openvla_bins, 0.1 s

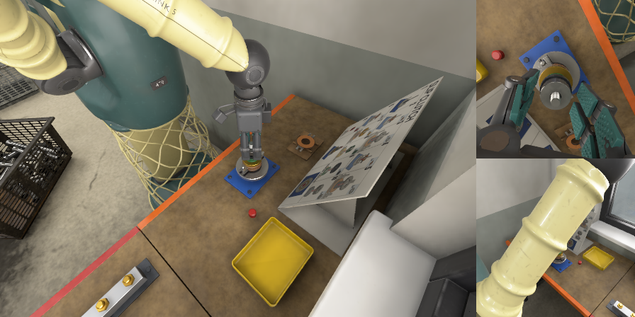R 36 -36 595, 8 61 78, 5 -79 61, 56. Base. Camera 588, -7 -61 -79

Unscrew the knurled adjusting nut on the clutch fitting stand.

128 129 128 128 128 128 35 128 128 128
